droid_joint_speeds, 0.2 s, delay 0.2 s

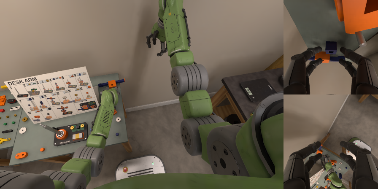R joints 3 26 62 26 135 135 -83, 653 -202 338, 14 9 -99, -84 -52 -16, 49, tips 19 -33 146, 18 32 147, -18 33 147, -18 -34 147. L joints -16 2 16 65 144 56 110, 616 113 33, 64 10 -77, -16 99 0, 47, tips 19 32 146, 18 -32 147, -18 -31 147, -18 32 147. Torso joints 831. Base. Camera 99 -13 860, 48 -9 -87, -19 -98 0

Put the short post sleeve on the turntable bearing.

[0.00, 0.00, 0.00, 0.00, 0.00, 0.00, 0.00, 0.61, 0.000, 0.000, 0.000, 0.000, 0.000, 0.000, 0.000, 0.000, 0.000, 0.000, 0.000, 0.000, 0.00, 0.00, 0.00, 0.00, 0.00, 0.00, 0.00, 0.86, 0.000, -0.019, -0.012, 0.000, 0.038, -0.020, 0.000, 0.039, -0.022, 0.000, -0.038, -0.020, 0.000, 0.000, 0.000, 0.00]
